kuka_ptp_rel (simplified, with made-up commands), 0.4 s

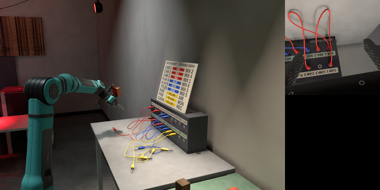R joints -67 6 97 -38 50 61, 462 661 182, 63 27 -73, -40 92 -1, 110. Camera 386 -944 604, 15 97 -20, 99 -16 -1

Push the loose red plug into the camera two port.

PTP_REL {A1 -2.62, A2 -0.23, A3 0.06, A4 0.05, A5 0.51, A6 0.65}
